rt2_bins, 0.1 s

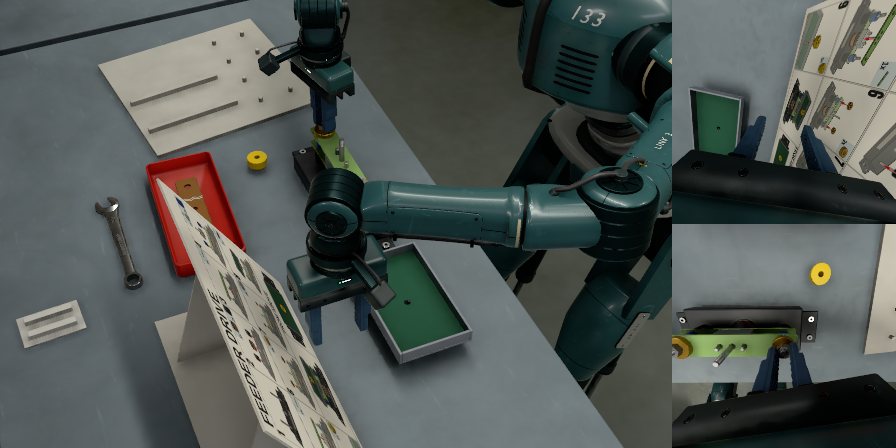R 389 -209 115, -1 0 -100, 14 -99 -1, 16. L 578 222 158, 0 -1 -100, 100 -8 0, 50. Base. Camera 933 973 1128, -31 -65 -69, -90 44 -2

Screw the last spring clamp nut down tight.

0 128 128 128 128 128 83 255 128 128 128 128 128 128 140 128 128 128
